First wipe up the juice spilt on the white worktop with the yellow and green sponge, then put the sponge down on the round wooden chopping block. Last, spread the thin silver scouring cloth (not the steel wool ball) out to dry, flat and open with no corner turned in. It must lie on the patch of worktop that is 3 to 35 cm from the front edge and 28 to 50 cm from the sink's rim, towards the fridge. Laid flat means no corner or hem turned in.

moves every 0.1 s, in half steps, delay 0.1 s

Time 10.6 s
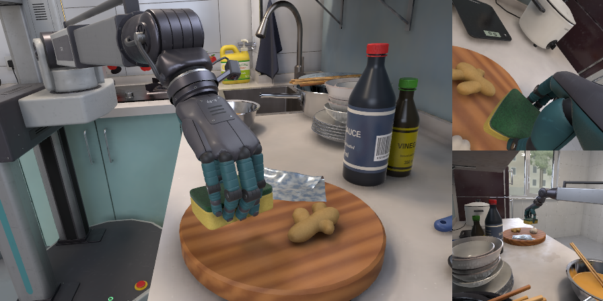C522 R502554341500600500556500417047t516512623i521575623m504573623r487569619l473569607e468503383

R501558492
R502546498
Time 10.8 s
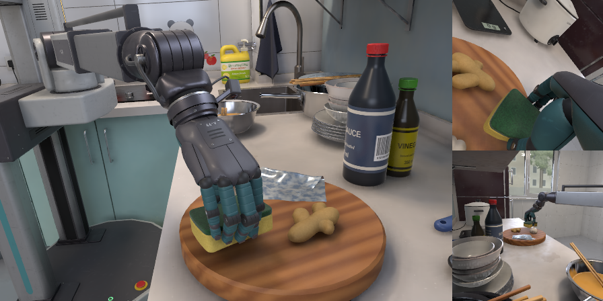C522 R501560339500600500555500417047t516512623i521575623m504573623r487569619l473569607e468508381

R500534502
R500518502
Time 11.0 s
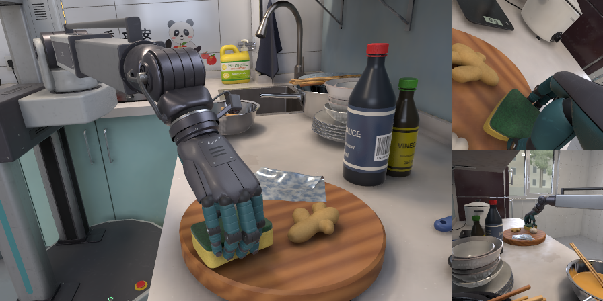C522 R501565339500600500555500417047t516512623i521575623m504573623r487569619l473569607e468513381

hold
R502502502
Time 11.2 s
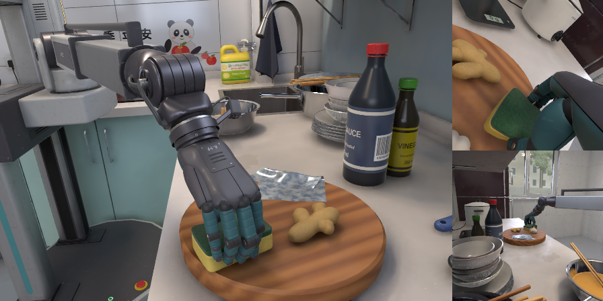C522 R501566339500600499555500417047t516512623i521575623m504573623r487569619l473569607e468515381

hold
Rt499505499
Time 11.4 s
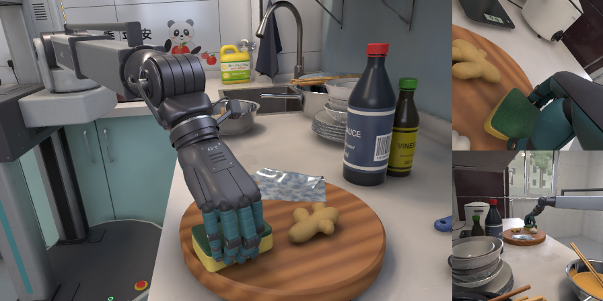C522 R501566339500600499555500417047t516512623i521575623m504573623r487569619l473569607e468515381

Rt499502499i500503500m500504500r500504501l499505500
Rt499495500i500511500m500513501r500515501l500512499
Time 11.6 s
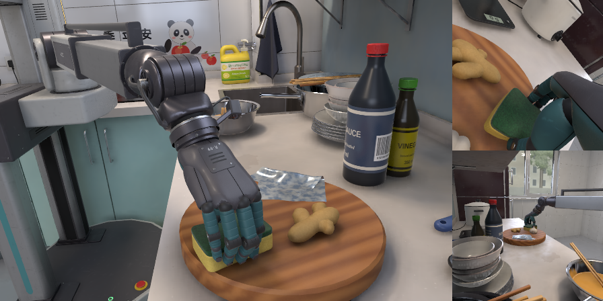C522 R501566339500600499555500417047t516512623i521575623m504573623r487569619l473569607e468515381

Rt498490499i500517499m500518500r501520500l499519497
Rt498491499i500515498m500516499r501517500l501515497
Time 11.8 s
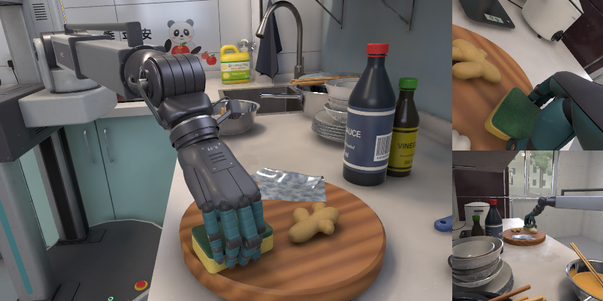C522 R501566339500600499555500417057t516509623i521582623m504581624r487578621l472577607e468515381

Rt499493499r501512499l501510497
Rt500498500i500503500r500506499l500507497
